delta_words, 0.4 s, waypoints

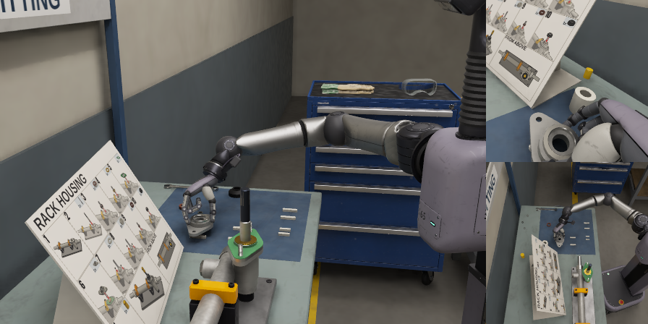R -112 535 1164, 12 85 -52, -98 0 -22, 31, tips 12 9 105, 14 67 105, 5 38 53, -8 35 47. Base. Camera 572, 0 31 95, 100 1 0

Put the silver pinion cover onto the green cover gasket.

R right 29 up 130 near 28 tipaway 2 ccw 1 close 15t504528494i502474494m500500500r500501499 B500500500
